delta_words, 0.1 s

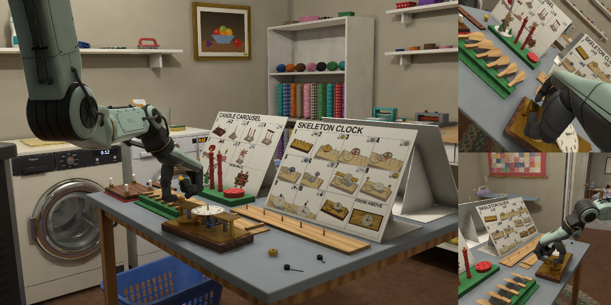R -138 339 1254, 0 100 -1, 71 1 70, 16, tips 22 32 128, 23 81 130, 7 53 89, -13 49 79. Base. Camera 415, 0 16 99, 100 3 0

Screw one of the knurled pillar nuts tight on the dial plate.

R right 0 ccw 12 close 1t500499500i500500500m500500500r500500499 B500500500
